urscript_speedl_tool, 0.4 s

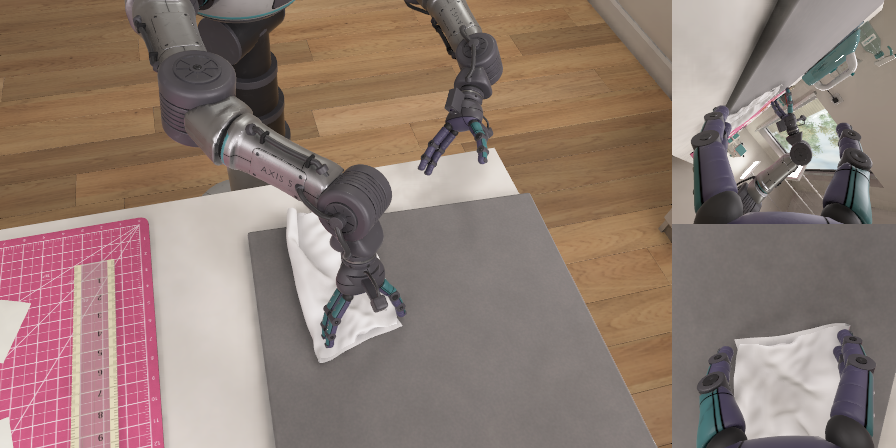R 55 620 296, 12 93 -34, -92 -2 -38, 83, tips 0 -49 96, 8 48 97, -8 47 97. L 183 590 528, -28 29 -91, 62 -67 -41, 83, tips 0 50 95, 8 -49 96, -8 -49 96. Camera 1510, 3 82 58, 100 -3 0

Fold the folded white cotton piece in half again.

speedl(in_tool([-0.049, -0.003, -0.069, 0.01, 0.05, 0.03]), a=5) # right
rq_move(0) # right
set_thumb([0.000, 0.000, 0.000]) # right
set_index([0.000, 0.000, 0.000]) # right
set_middle([0.000, 0.000, 0.000]) # right
speedl(in_tool([0.000, 0.000, 0.000, 0.00, 0.00, 0.00]), a=5) # left
rq_move(0) # left
set_thumb([0.000, 0.000, 0.000]) # left
set_index([0.000, 0.000, 0.000]) # left
set_middle([0.000, 0.000, 0.000]) # left
